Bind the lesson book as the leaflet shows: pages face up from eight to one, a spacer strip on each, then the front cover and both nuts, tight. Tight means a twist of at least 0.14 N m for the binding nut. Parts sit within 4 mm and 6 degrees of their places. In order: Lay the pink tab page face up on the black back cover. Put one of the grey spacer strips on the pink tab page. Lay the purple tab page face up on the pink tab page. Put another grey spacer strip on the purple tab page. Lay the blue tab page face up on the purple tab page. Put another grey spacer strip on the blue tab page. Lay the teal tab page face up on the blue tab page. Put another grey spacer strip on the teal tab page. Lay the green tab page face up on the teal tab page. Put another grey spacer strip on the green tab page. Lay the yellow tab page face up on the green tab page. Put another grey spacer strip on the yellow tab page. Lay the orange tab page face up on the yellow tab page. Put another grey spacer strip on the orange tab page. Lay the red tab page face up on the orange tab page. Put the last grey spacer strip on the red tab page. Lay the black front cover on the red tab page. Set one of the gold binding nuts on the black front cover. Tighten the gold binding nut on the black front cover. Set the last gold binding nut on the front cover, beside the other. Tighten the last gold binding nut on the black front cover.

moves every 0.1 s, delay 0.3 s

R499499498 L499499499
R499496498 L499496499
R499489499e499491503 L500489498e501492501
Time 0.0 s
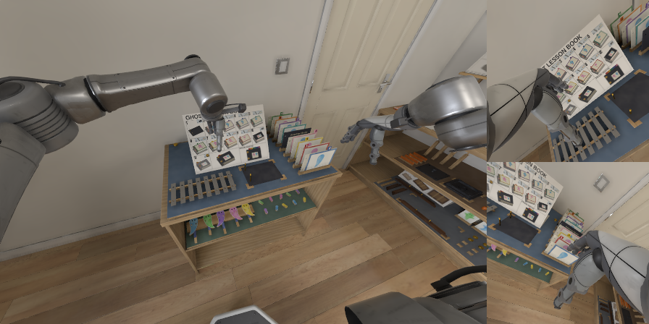C542 R596585359500600500479500598103t509490633i525612635m507613635r489613631e613480266 L477589382500600500521500402104t509510633i525388635m506387635r489387631e405533313 E488541

R499480499e500483504 L499480498e501483501
R499473498e499476503 L499474498e501477501
R500472497e496475503 L499473498e502477501
R500474498e496476503 L500474499e502477501
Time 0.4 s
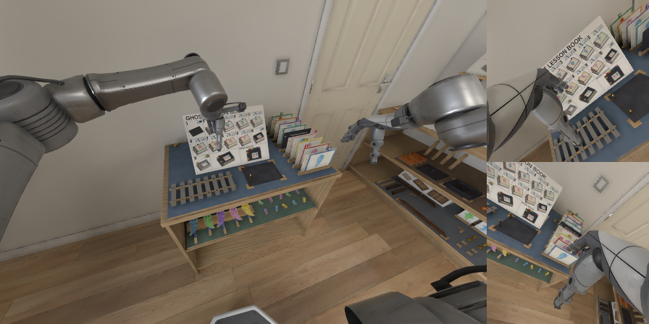C542 R596584359500600500479500598103t509490633i525612635m507613635r489613631e612480266 L477588382500600500521500402104t509510633i525388635m506387635r489387631e405534313 E488541

R499479499e502481504 L499479499e501480501
R499488499e506488505 L499488499e501487501
hold
hold
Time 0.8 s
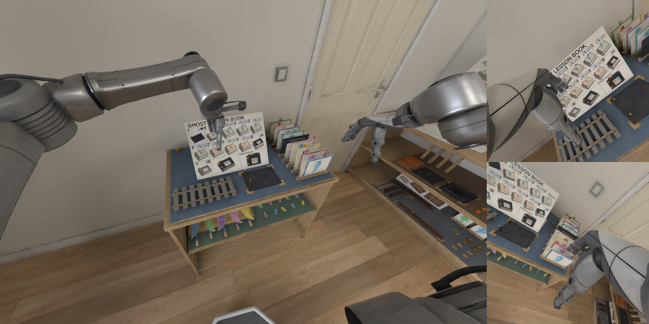C542 R597583359500600500479500598103t509490633i525612635m507613635r489613631e611478266 L477587382500600500521500402104t509510633i525388635m506387635r489387631e405532313 E488541

hold
hold
hold
R499498498 B502497503
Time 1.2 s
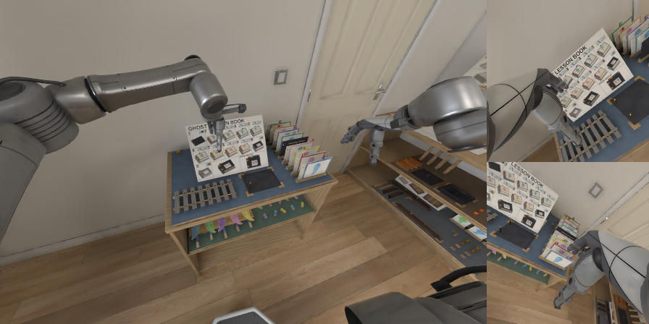C542 R596585359500600499479501598103t509490633i525612635m507613635r489613631e613480266 L477589382500600500521500402104t509510633i525388635m506387635r489387631e405533313 E488541

B507489509
B515478518
B523467527
B530458535
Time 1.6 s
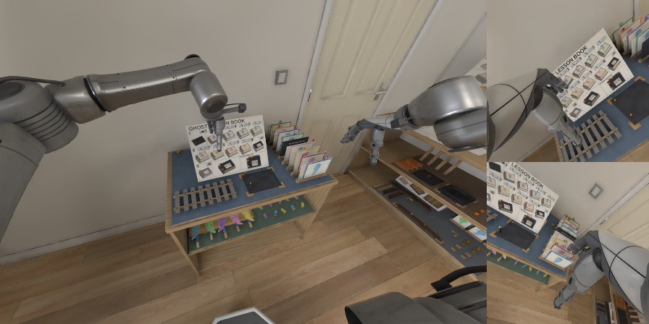C542 R597584359500600500479500598103t509490633i525612635m507613635r489613631e613480266 L477589382500600500521500402104t509510633i525388635m506387635r489387631e406533314 E488541

B535451541
B538447545
B539446546
B538447545
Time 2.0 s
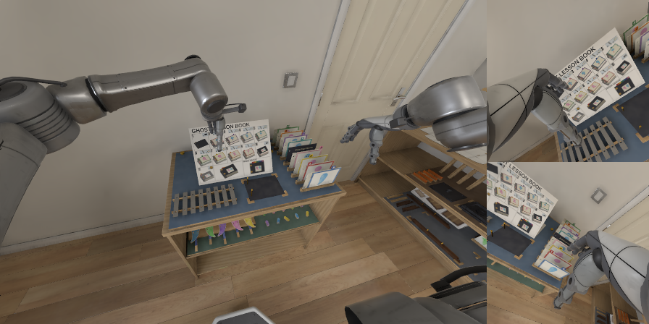C542 R597585360500600500479500598103t509490633i525612635m507613635r489613631e612480263 L477589383500600500521500402104t509510633i525388635m506387635r489387631e405534314 E488541

B535451542
B531456537
B525464531
B518474522
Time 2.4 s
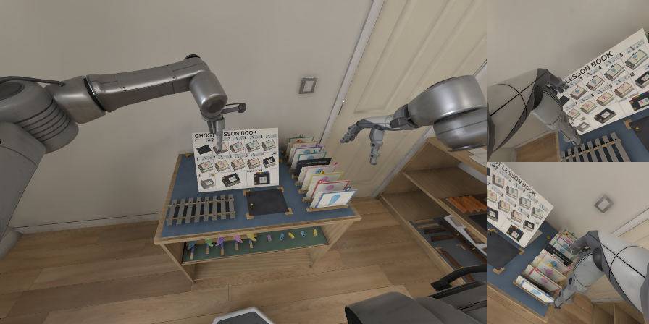C542 R596585359500600499479501598103t509490633i525612635m507613635r489613631e611480262 L477589382500600500521500402104t509510633i525388635m506387635r489387631e404533312 E488541

B510485512
hold
hold
hold
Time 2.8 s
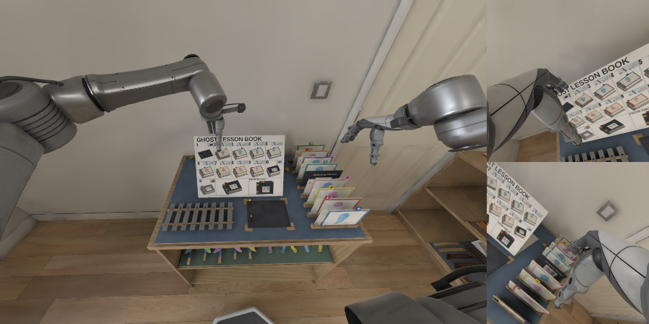C542 R596585358500600499479501598103t509490633i525612635m507613635r489613631e611479263 L476589381500600500521500402104t509510633i525388635m506387635r489387631e404533311 E488541

hold
hold
hold
hold
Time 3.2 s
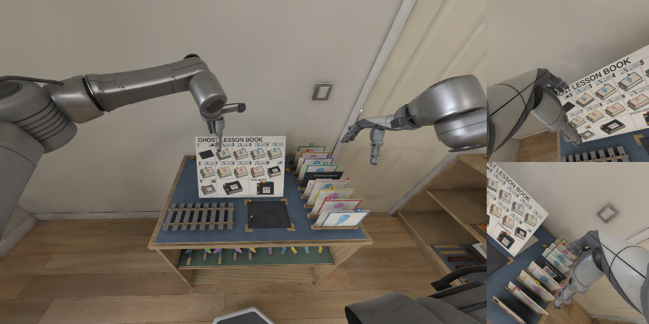C542 R596584359500600500479500598103t509490633i525612635m507613635r489613631e613479266 L477589382500600501521501402104t509510633i525388635m506387635r489387631e405533314 E488541

hold
hold
L499499498
R500500499t500502500i500499500m500498500r500498500
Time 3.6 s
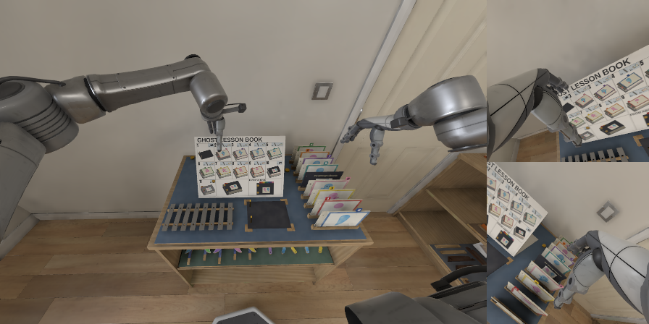C542 R596585359500600499479501598103t509490633i525612635m507613635r489613631e612480266 L477589382500600500521500402104t509510633i525388635m506387635r489387631e405533313 E488541

R501503501t501505501i500495501m500495500r500495500
R502507502500501500500t501508500i500492500m500492500r500492500 L499499499
R504511503500502500500t501509500i500491500m500490500r500490500
R506515505500503500500t502510500i500491500m500490500r500490500
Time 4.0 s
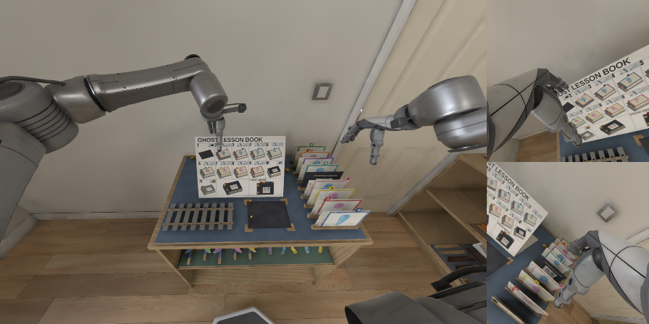C542 R597585359500600500479500598103t509491633i525612635m507612635r489613631e613480266 L477589382500600500521500402104t509510633i525388635m506387635r489387631e406533314 E488541

R509520508501504500500t502510500i500490500m500489500r500490500
R510524509501504500500t502510500i500489500m500489500r500490500
R511526510501505500500t502510500i500489500m500489500r500489500
R512527511500505499500t502510500i500490500m500490500r500489500
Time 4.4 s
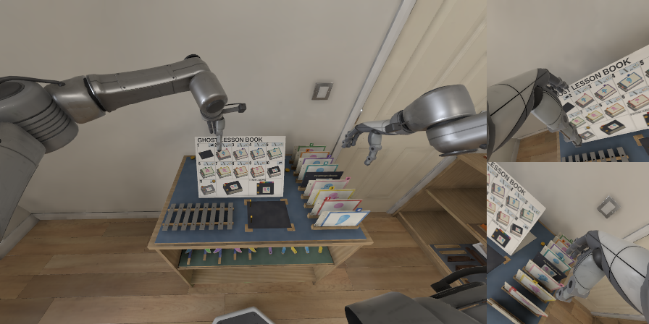C542 R598589361500600499482501598082t511502634i525600636m506601635r489601631e617484269 L477589382500600500521500402104t509510633i525388635m506387635r489387631e405533313 E488541

R512528511500505499500t502511500i500490500m500490500r500489500
R512527510501504500500t502510500i500490500m500490500r500490500
R511527510501504500500t501509501m500490500
R511528509501504500500t501507501i500494500m500495500r500495500
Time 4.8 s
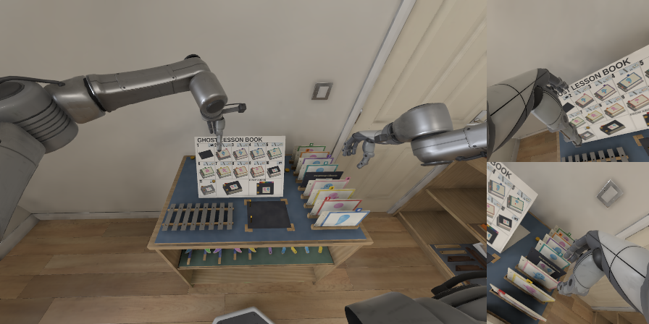C542 R604602367500600499489501599052t513517634i525584636m506585635r489585631e627496274 L477589382500600500521500402104t509510633i525388635m506387635r489387631e405533313 E488541

R509527507501504500500t500502500i500496500m500496500r500496500
R507526505501503500500t500501500i500498500m500499500
R504523502501502500500t500505498i500496499m500497499
R501521499t500501500i500499500m500499500
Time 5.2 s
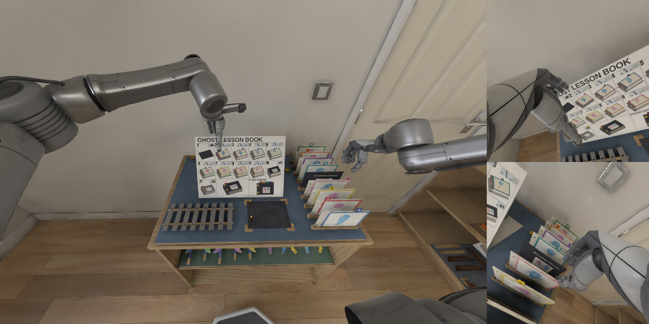C542 R608614371500600499495501600031t515527635i525575636m506574635r489576631e634509279 L477589382500600500521500402104t509510633i525388635m506387635r489387631e405533313 E488541

R499517498
R498514498
R498510499e496505510
R499507499
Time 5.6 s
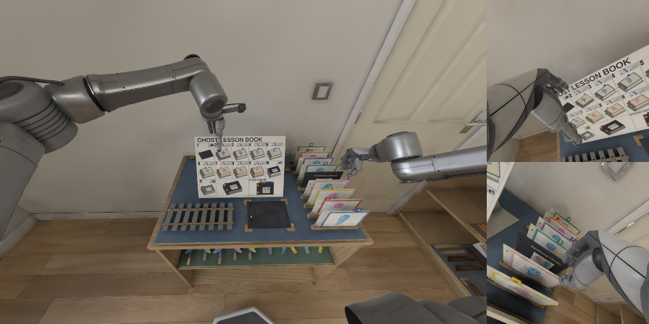C542 R610624373500600499497501600026t515529634i525572635m506572635r489574631e636518282 L477589382500600500521500402104t509510633i525388635m506387635r489387631e405533313 E488541

R499503498
hold
hold
hold
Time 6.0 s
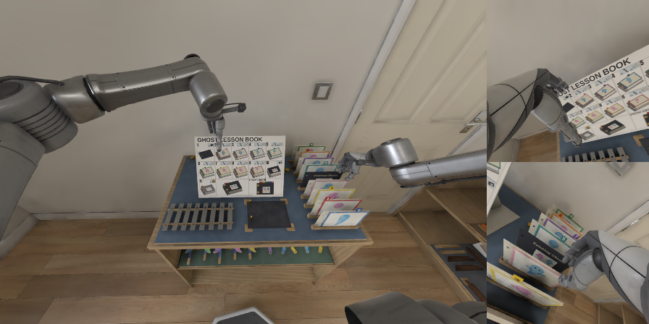C542 R610629373500600500497500600028t515528634i525573636m506572635r489574631e636520285 L477589382500600500521500402104t509510633i525388635m506387635r489387631e405533313 E488541

hold
hold
R499497498
R499496498
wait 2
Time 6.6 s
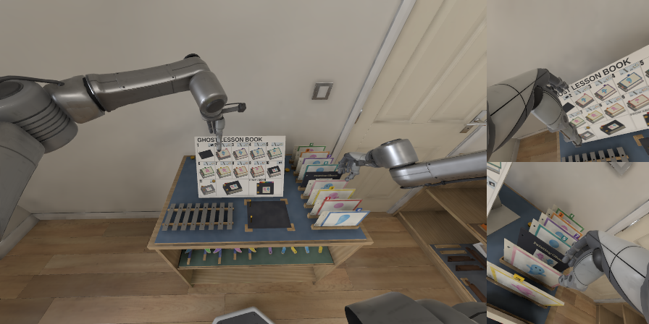C542 R610629373500600500497500600028t515528634i525573636m506572635r489574631e636521285 L477589382500600500521500402104t509510633i525388635m506387635r489387631e405533313 E488541

hold
R499499499t501503500i500496500m500497500r500497500
R499501499t500502500i500498500m500499500r500495500
R499503498t501512497i499493498m500497499e495499508
R500504498t500502500i500498500m500498500r500499500
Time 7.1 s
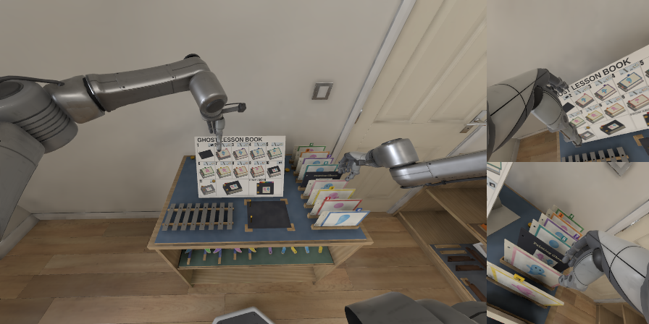C542 R610628372500600500497500600028t515528634i525572636m506572635r489573631e636520285 L477589382500600500521500402104t509510633i525388635m506387635r489387631e405533313 E488541

R500504499t500503499i500498499r500499500e494499510
R499504498t501512497i500493498m500496499
R499504498t500499501i500501501m500499500e491497512
R500504499t500504499i500498500m500498499
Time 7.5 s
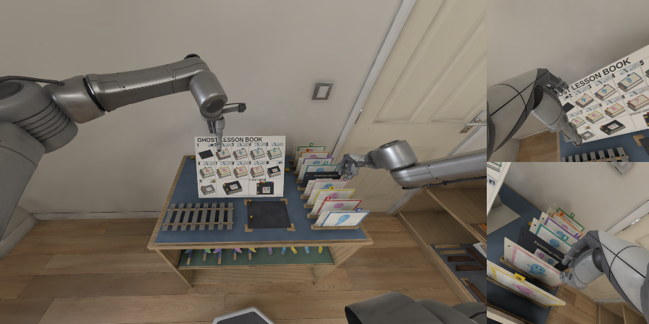C542 R610630372500600500497500600017t516535633i524567635m506569635r489569631e635520286 L477589382500600500521500402104t509510633i525388635m506387635r489387631e405533313 E488541

R499504499t499492502i500504501m500501501e490497513
R498503499e489496514
R499504498e488496515
R499504498e489498513
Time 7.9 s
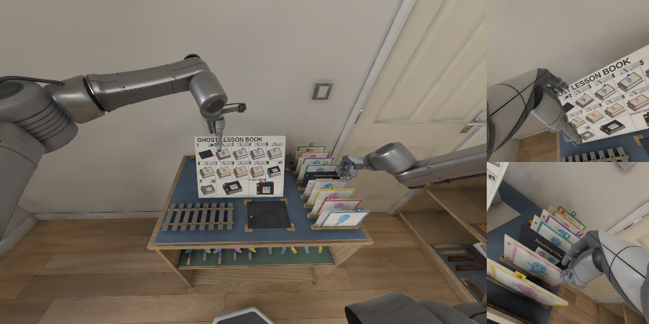C542 R610633372500600500497500600010t517539633i524565635m506567635r489568631e633520289 L477589382500600500521500402104t509510633i525388635m506387635r489387631e405533313 E488541

R500504497e489498513
R500503498500501499500
R500502498
R499500498
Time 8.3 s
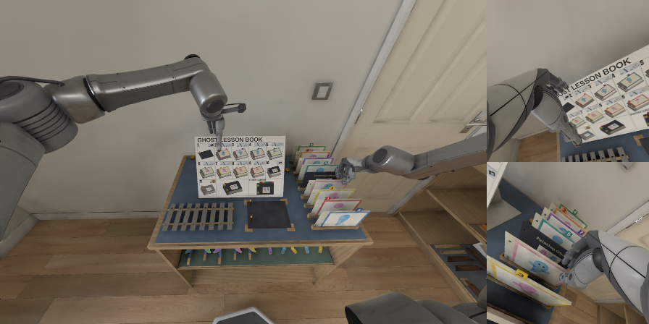C542 R610635372500600500497500600018t516533634i524567635m506568636r489568631e629518294 L477589382500600500521500402104t509510633i525388635m506387635r489387631e405533313 E488541

hold
hold
hold
hold
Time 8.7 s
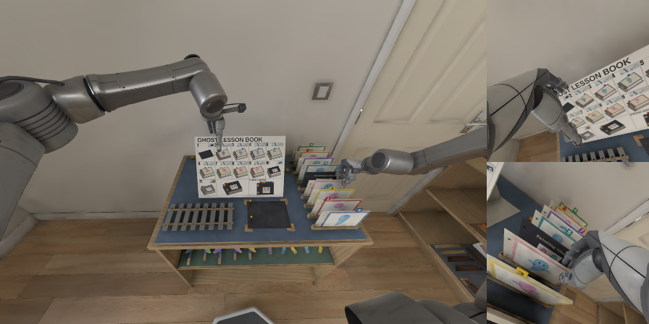C542 R610637372501600500498500600018t516533634i524567635m506568636r489568631e626517297 L477589382500600500521500402104t509510633i525388635m506387635r489387631e405533313 E488541

Rt500503500i500498500m500496500r500497500
Rt501505500i500496500m500494500r500495500
Rr500495500
Rt501504500i500496500m500494499r500495500
Rt501504500i500496500m500494499r500495500
Ri500496500m500495500r500495500
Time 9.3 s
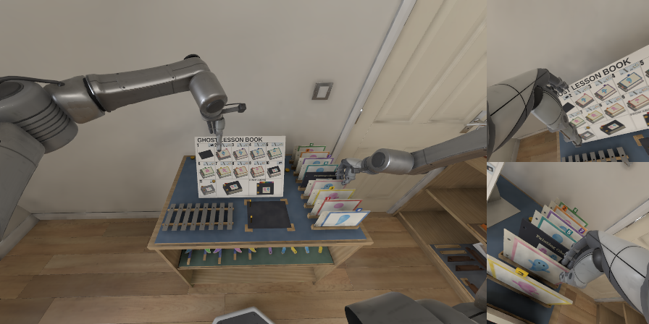C542 R610637372501600500498500600013t516536634i524566635m506564636r489566631e626517297 L477589382500600500521500402104t509510633i525388635m506387635r489387631e405533313 E488541

Rt500499500i500496500m500501500r500495500
Ri500496500m500501500r500496500
Ri500495500r500499500
Rt501509498i500498499m500497499r500498499
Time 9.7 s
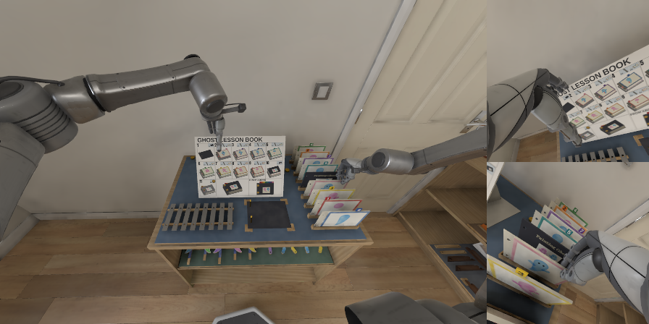C542 R610637372501600500498500600003t517540635i524560635m506558636r489559631e626517297 L477589382500600500521500402104t509510633i525388635m506387635r489387631e405533313 E488541

Rt502518495i499494497m500494498r500497499
Rt503524491i498490495m500493497r500496498
Rt502522491i498489495r500495498
Rt502522491i497488495m499493497
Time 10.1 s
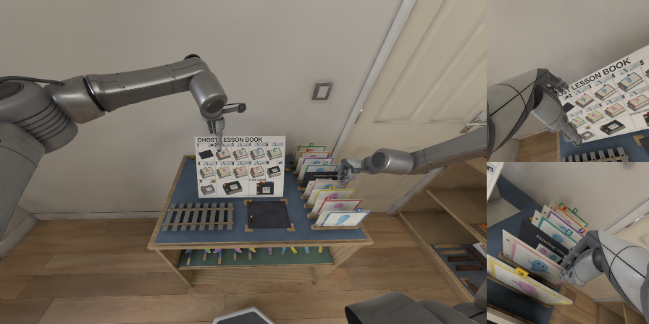C542 R610636372501600500498500600004t516538635i525557636m506559635r489557632e626517297 L477589382500600500521500402104t509510633i525388635m506387635r489387631e405533313 E488541

Rt502522492
Rt501512496i499494497m500496498r500497499
Rt500501500i501500500m501500500r500499500
Rt500500499i501501500m501501500r500501500
Rm500501500r500501500
Rt500500499i500501500m500501500r500502500
Ri500501500m500502500
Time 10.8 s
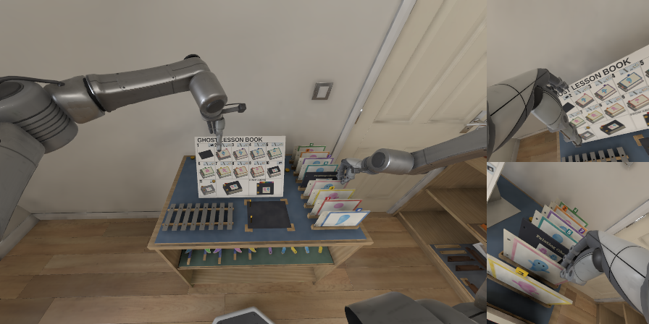C542 R610637372501600500498500600002t517539635i525558635m507558635r489557632e626517297 L477589382500600500521500402104t509510633i525388635m506387635r489387631e405533313 E488541

Rt499496500i500505500m500505500r500504500
Rt499493500i500508500m500508500r500508499
Rt499495500r500508499
Rt500498500i500504500m499504500r500506500
Ri500502500
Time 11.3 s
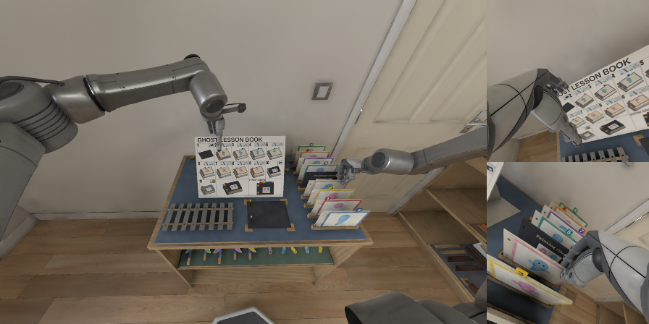C542 R610637372501600500498500600006t516538634i525560635m507561635r489560632e626517297 L477589382500600500521500402104t509510633i525388635m506387635r489387631e405533313 E488541

hold
hold
hold
R499493498
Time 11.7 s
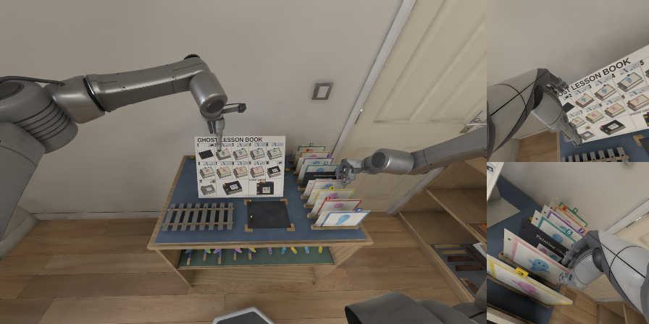C542 R610637372501600500498500600018t516533634i525568635m506568635r489568632e626517297 L477589382500600500521500402104t509510633i525388635m506387635r489387631e405533313 E488541

R499487498
R499480498
R499475499500499501500
R499470499
R500468498
R499469498
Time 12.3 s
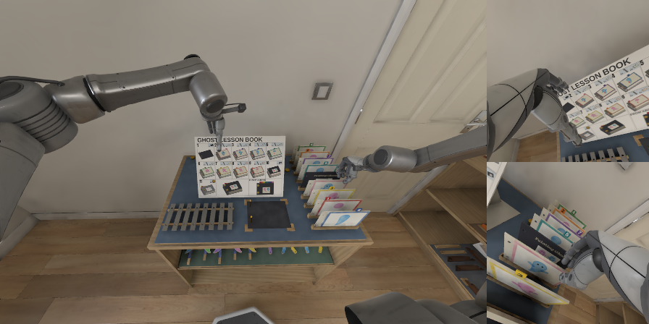C542 R610633372501600500498500600018t516533634i525568635m506568635r489569632e626514295 L477589382500600500521500402104t509510633i525388635m506387635r489387631e405533313 E488541

R499472498
R499477498
R500480499
R500485498
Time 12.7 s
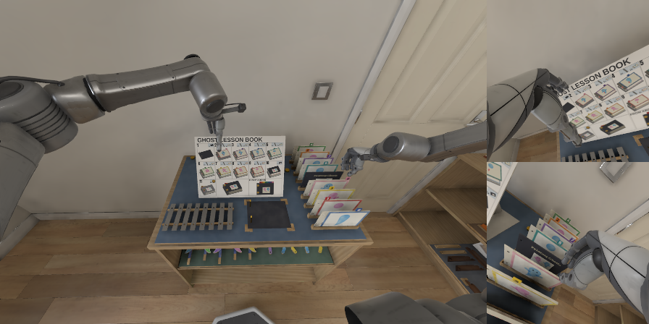C542 R610621372499600500497500600018t516533634i525568635m506568635r489569632e627507289 L477589382500600500521500402104t509510633i525388635m506387635r489387631e405533313 E488541

R499489498
hold
R499497498
R499498498
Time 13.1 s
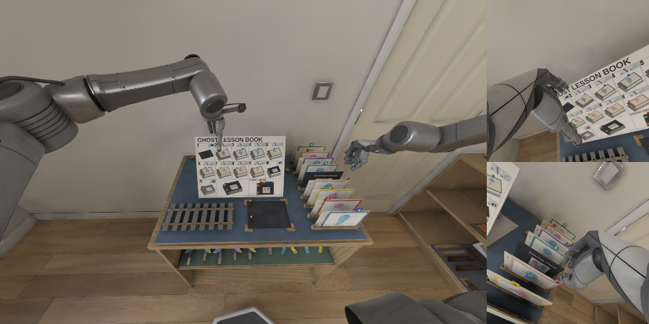C542 R610613372500600500497500600018t516533634i525568635m506568635r489569632e626503285 L477589382500600500521500402104t509510633i525388635m506387635r489387631e405533313 E488541

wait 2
R498497499
R496494502502499500500
R492490506505497501500
R489486510508496502500
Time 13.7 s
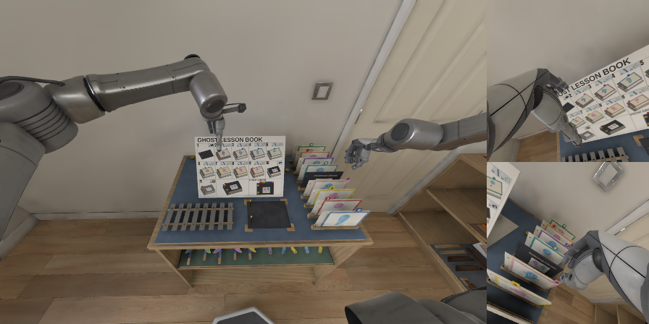C542 R610612372500600500497500600018t516533634i525568635m506568635r489569632e626502285 L477589382500600500521500402104t509510633i525388635m506387635r489387631e405533313 E488541

R487481514511496502500
R486475517513496501500e511509493
R486470519515496500500
R490467519516497498500e516516489
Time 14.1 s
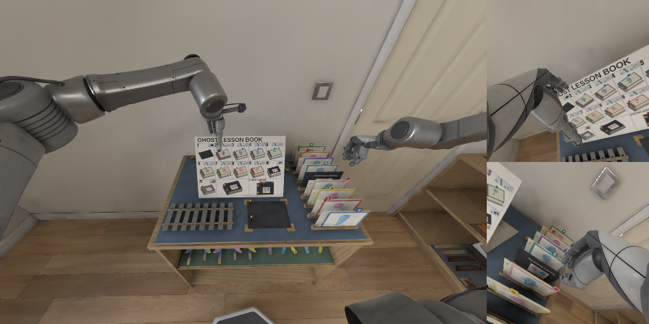C542 R608609374499600504495496600018t516533634i525568635m506568635r489569632e628503283 L477589382500600500521500402104t509510633i525388635m506387635r489387631e405533313 E488541

R493465518517498497500e518520487
R498464516517500496500e519523487
R502464513515502494500e519524488
R506468508512504492500e519526489
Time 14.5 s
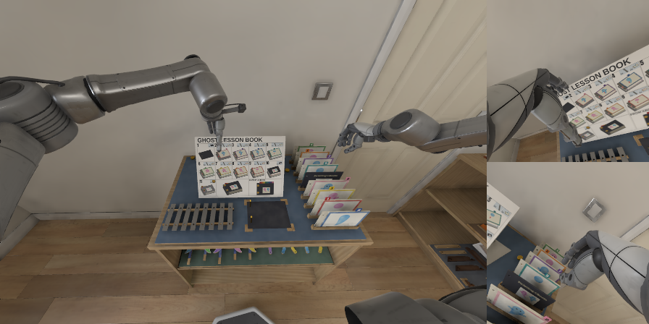C542 R602598384497597525488475596018t516533634i525568635m506568635r489569632e632506279 L477589382500600500521500402104t509510633i525388635m506387635r489387631e405533313 E488541

R510474502508505490500e518529489
R514483495503507489500e517531490
R520494488497508487500
R528507481491509488500e516539491
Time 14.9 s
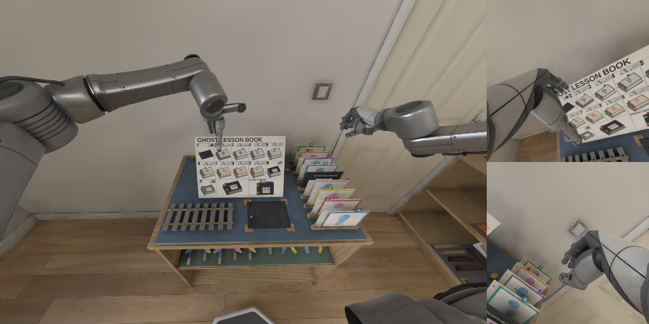C542 R603584392505590544487457590018t516533634i525568635m506568635r489569632e639515274 L477589382500600500521500402104t509510633i525388635m506387635r489387631e405533313 E488541

R530518478489510494500e517553491
R527527478488510501500e514563492
R519533480488508505500e509566496
R510537480487505506500e504567499
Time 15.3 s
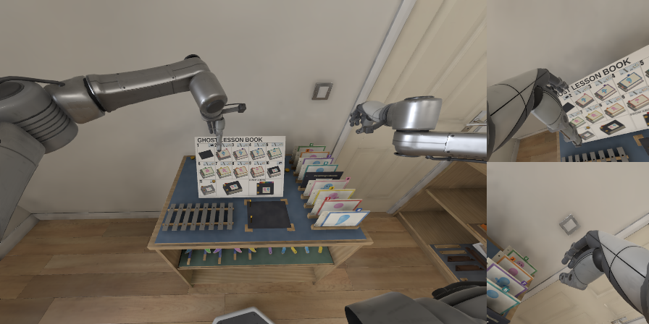C542 R612581389524588540490461592018t516533634i525568635m506568635r489569632e647530270 L477589382500600500521500402104t509510633i525388635m506387635r489387631e405533313 E488541

R500536481487502507500e498563502 Le502499501
R493536483487499508500e493562504
R489530488490498509500e489554506
R487530489491498509500e487550506
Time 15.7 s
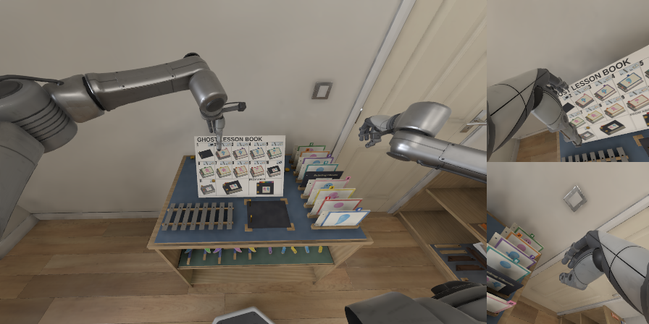C542 R620593381523595522501477597018t516533634i525568635m506568635r489569632e651555267 L477588382500600501521501402104t509510633i525388635m506387635r489387631e405532313 E488541

R486524491493498508500e487543507
R486519493494497507500e487535507
R487515494495497506500e488529506
R489510495497498505500e490521505
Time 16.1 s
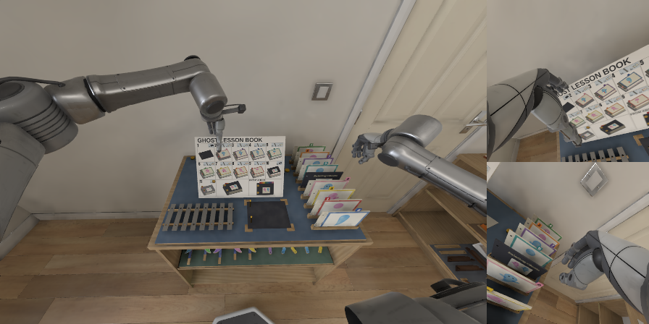C542 R616609375510599507501492600018t516533634i525568635m506568635r489569632e647580268 L477590382500600500521500402104t509510633i525388635m506387635r489387631e405533313 E488541

R492507496498499503500
hold
hold
hold
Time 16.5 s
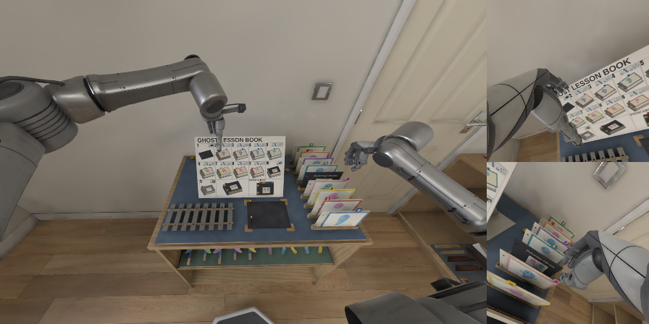C542 R611616373501600501498499600018t516533634i525568635m506568635r489569632e643592269 L477589382500600500521500402104t509510633i525388635m506387635r489387631e405533313 E488541

hold
R499504499
R499510499
R499517498
R499521498
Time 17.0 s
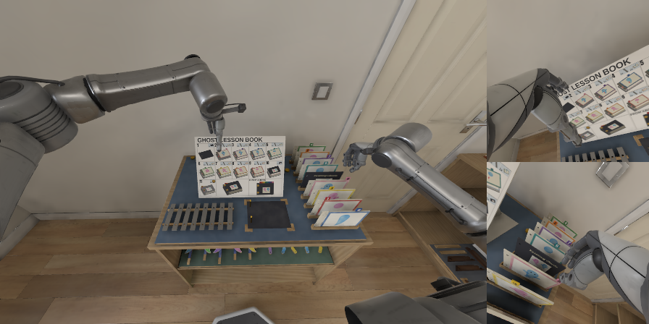C542 R610616372500600500498500600018t516533634i525568635m506568635r489569632e642593269 L477589382500600500521500402104t509510633i525388635m506387635r489387631e405533313 E488541

R499524499
R499525499
R499523499
R499520498500500501500
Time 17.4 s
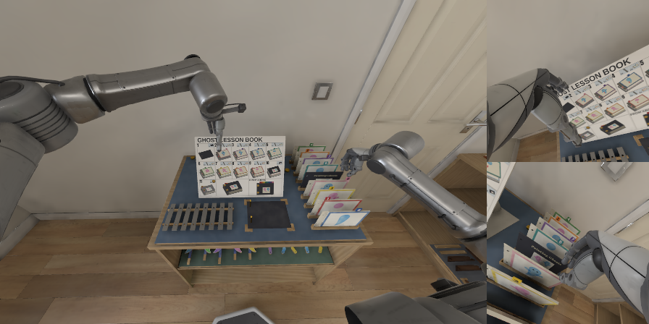C542 R610624372500600500498500600018t516533634i525568635m506568635r489569632e641596268 L477589382500600500521500402104t509510633i525388635m506387635r489387631e405533313 E488541

R499517498
R499515498
R498512499
R498510499
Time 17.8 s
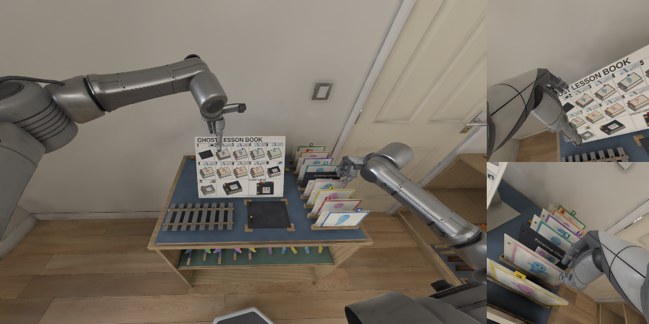C542 R610634372499600499497501600018t516533634i525568635m506568635r489569632e639601266 L477589382500600500521500402104t509510633i525388635m506387635r489387631e405533313 E488541

R499507499
R499505499
hold
hold
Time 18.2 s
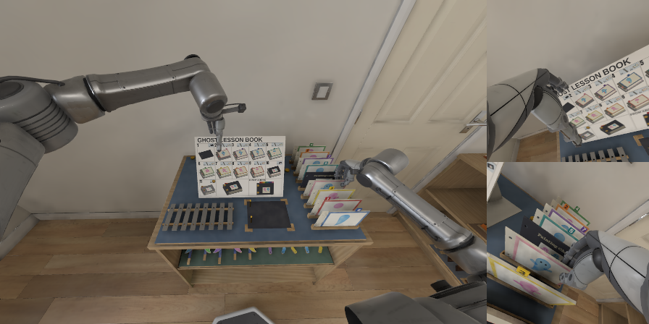C542 R610639372499600499497501600018t516533634i525568635m506568635r489569632e638604265 L477589382500600500521500402104t509510633i525388635m506387635r489387631e405533313 E488541

hold
Rt500502500i500497500m500497500r500496500
Rt501504500i500496500m500495500r500494500
R500499499i500496500m500495500r500494500
Rt500503500i500496500m500495500r500494500
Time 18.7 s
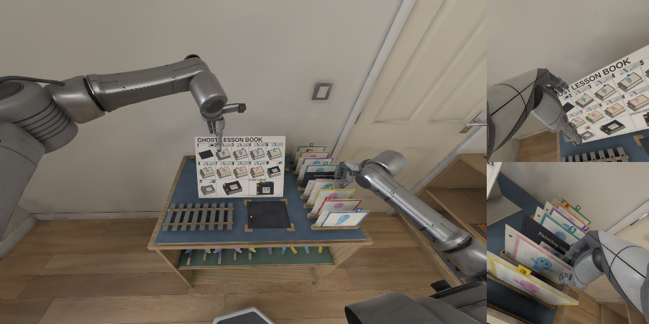C542 R610641372499600499497501600018t516533634i525568635m506568635r489568632e637605264 L477589382500600500521500402104t509510633i525388635m506387635r489387631e405533313 E488541

Rt500503500i500496500m500495500r500494500
Ri500495500m500495500r500494500
Rt500503501i500495500m500495500
Rt500499500i500495500r500498499
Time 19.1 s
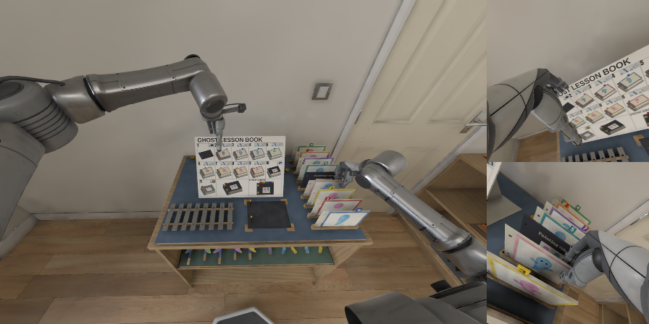C542 R610641372499600499497500600008t516537634i525562635m506561635r489560632e637605264 L477589382500600500521500402104t509510633i525388635m506387635r489387631e405533313 E488541

Rt500504499i499499499m500499499r500498499
Rt501513495i498495497m500498498r500497499
Rt502522492i498492496m500496497
Rt502522491i498490496m500494497r500496499
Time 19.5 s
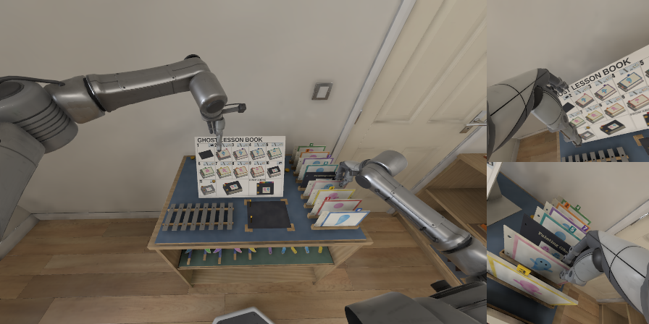C542 R610641372499600500497500600003t516538635i525557636m506557636r489556632e637605265 L477589382500600500521500402104t509510633i525388635m506387635r489387631e405533313 E488541

Rt502521492r500496498
R499497499t502520492m499493497r500495498
R499494499t502520492
R499491499t502521492
R499488498t501521492m500494497
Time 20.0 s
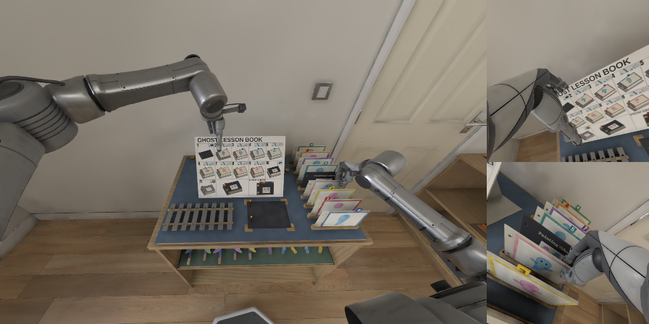C542 R610641372499600499497500600000t517540634i524556635m507557635r488556632e637605264 L477589382500600500521500402104t509510633i525388635m506387635r489387631e405533313 E488541

R499484498t501521492
R499481499t501521492i499491496
R499478499t501521492e502494507
R499475499t501521492i499490496
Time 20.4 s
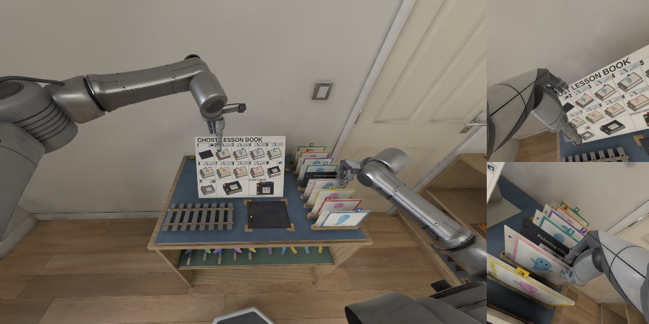C542 R610637372499600500497500600000t517540634i524556634m506556635r488556632e638604265 L477589382500600500521500402104t509510633i525388635m506387635r489387631e405533313 E488541

R499473499t501520492
R499471499t501520492
R500470499t501520492i498489495
R499471498t501520492
